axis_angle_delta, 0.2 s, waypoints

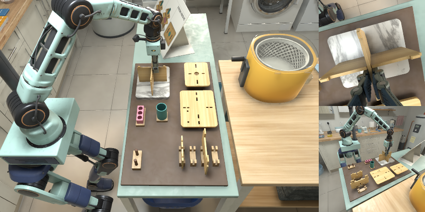R 432 393 122, 0 1 -100, -1 100 1, 5. Base. Camera 515 -478 953, -6 61 -79, 100 3 -5

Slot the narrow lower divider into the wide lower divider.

rotation: -0.14 0.96 0.25 0.2; gripper: 0.0
base: 0.0 0.0 0.0
